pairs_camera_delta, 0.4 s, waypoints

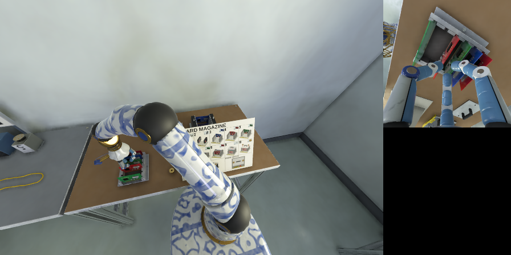R -334 180 687, 0 66 75, -21 -73 65, 18, tips 0 -17 146, 15 9 147, -14 8 146. Base. Camera 1595, 0 -66 -75

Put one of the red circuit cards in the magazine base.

position x=+1 y=+19 z=+20 rotation rx=+0.0 ry=-0.1 rz=+0.0 grip=-1 index index_x=+0 index_y=+0 index_z=+0 middle middle_x=+0 middle_y=+0 middle_z=+0 | base forward=+0 left=+0 turn_left=+0.0
